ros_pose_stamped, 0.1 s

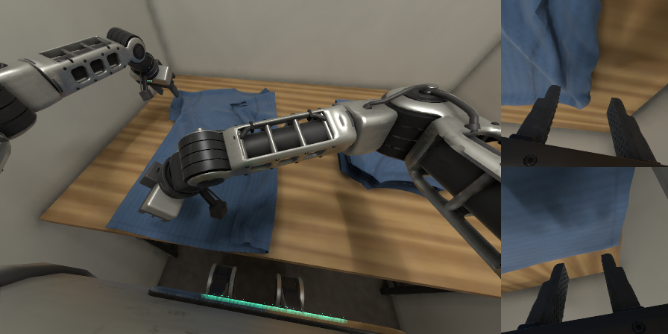R 252 232 77, 1 69 -72, -100 2 1, 36. L 664 392 75, 53 7 -85, 0 100 9, 50. Base. Head 8 52. Camera 114 10 397, 61 9 -79, 14 -99 0
right_pose: {position: {x: 0.2515, y: 0.2319, z: 0.0767}, orientation: {x: -0.648, y: 0.665, z: 0.262, w: 0.263}}
right_gripper: {position: 0.0356}
left_pose: {position: {x: 0.6645, y: 0.3916, z: 0.0748}, orientation: {x: 0.012, y: 0.960, z: 0.042, w: 0.275}}
left_gripper: {position: 0.0496}
base: {forward: 0.0000, left: 0.0000, turn_left: 0.000}
head: {pan: 0.140, tilt: 0.909}

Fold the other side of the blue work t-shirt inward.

right_pose: {position: {x: 0.2396, y: 0.2740, z: 0.0649}, orientation: {x: -0.663, y: 0.641, z: 0.280, w: 0.269}}
left_pose: {position: {x: 0.6671, y: 0.3943, z: 0.0672}, orientation: {x: 0.012, y: 0.960, z: 0.042, w: 0.275}}
head: {pan: 0.140, tilt: 0.908}
